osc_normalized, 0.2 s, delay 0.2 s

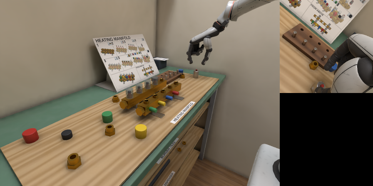R 578 -395 120, -1 1 -100, 98 19 -1, 29, tips 21 32 176, 21 102 178, 9 61 105, -14 57 94, -31 56 84. Base. Camera 209 499 321, 63 -66 -41, -73 -68 -2

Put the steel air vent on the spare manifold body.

[-0.001, -0.008, -0.026, 0.000, 0.000, 0.000, 0.59, 0.000, 0.000, 0.000, 0.000, 0.000, 0.000, 0.000, 0.000, 0.000, 0.000, 0.000, 0.000, 0.000, 0.000, 0.000, 0.000, 0.000, 0.000]
